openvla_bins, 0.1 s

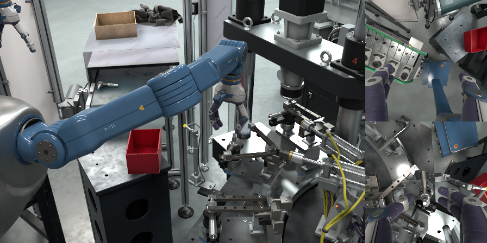R 138 16 1248, 0 89 46, -84 -25 48, 48, tips 0 -33 145, 12 32 146, -12 32 146. L -602 -267 1458, 4 85 52, 96 12 -26, 126, tips 0 75 145, 12 -74 147, -12 -74 147. Camera 999, -4 -85 -52

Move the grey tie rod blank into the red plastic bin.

128 131 129 128 128 128 97 128 128 128 128 128 128 128 128 128 128 128 128 128 128 128 255 128 128 128 128 128 128 128 128 128
